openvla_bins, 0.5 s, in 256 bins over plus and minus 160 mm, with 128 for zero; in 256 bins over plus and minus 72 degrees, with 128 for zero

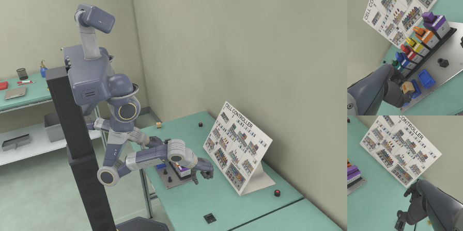R 122 271 1227, 9 87 49, 88 -30 36, 26, tips 15 19 124, 15 75 126, 6 43 74, -10 40 66, -21 39 60. L -90 214 1566, 0 71 70, -92 28 -28, 14, tips 16 -26 124, 16 -66 125, 6 -45 63, -10 -43 56, -22 -42 51. Base. Camera 986, -9 -87 -49

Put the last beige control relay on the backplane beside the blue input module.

128 128 128 128 128 128 68 128 128 128 128 128 128 128 128 128 128 128 128 128 128 128 122 74 118 126 131 129 70 127 135 129 127 121 129 128 129 133 128 129 133 128 129 131 128 128 128
